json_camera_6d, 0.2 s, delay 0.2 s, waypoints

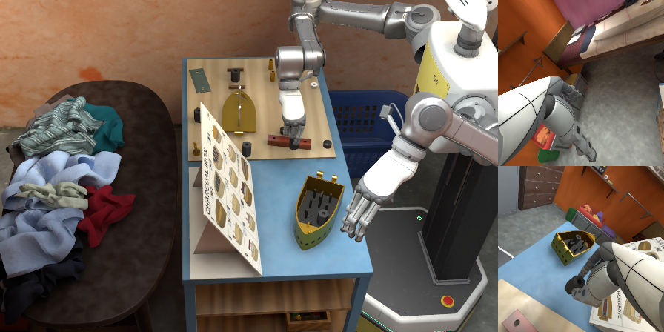R 137 -87 1947, -3 70 71, 11 71 -69, 12, tips 15 31 134, 16 70 135, 7 49 68, -11 47 60. L 238 93 1302, -3 71 71, 72 -48 51, 104, tips 9 10 133, 25 -112 135, 7 -113 135, -11 -113 131. Base. Camera 1446, 3 -71 -71
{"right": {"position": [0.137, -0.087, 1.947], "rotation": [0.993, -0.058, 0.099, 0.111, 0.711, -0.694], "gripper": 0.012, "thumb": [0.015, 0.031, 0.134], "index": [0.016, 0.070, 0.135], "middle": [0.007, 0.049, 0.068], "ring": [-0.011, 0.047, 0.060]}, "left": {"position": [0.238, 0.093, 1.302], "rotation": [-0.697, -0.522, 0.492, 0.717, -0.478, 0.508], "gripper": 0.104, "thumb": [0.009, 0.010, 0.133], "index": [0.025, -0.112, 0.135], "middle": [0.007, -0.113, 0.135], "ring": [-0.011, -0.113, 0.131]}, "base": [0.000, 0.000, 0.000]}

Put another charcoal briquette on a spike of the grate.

{"right": {"position": [0.163, -0.019, 1.880], "rotation": [0.991, -0.066, 0.114, 0.127, 0.705, -0.698], "gripper": 0.000, "thumb": [0.015, 0.049, 0.128], "index": [0.019, 0.052, 0.129], "middle": [0.007, 0.048, 0.068], "ring": [-0.011, 0.046, 0.061]}, "left": {"position": [0.238, 0.093, 1.302], "rotation": [-0.693, -0.525, 0.495, 0.721, -0.475, 0.505], "gripper": 0.104, "thumb": [0.009, 0.010, 0.133], "index": [0.025, -0.112, 0.135], "middle": [0.007, -0.113, 0.135], "ring": [-0.011, -0.113, 0.131]}, "base": [0.000, 0.000, 0.000]}
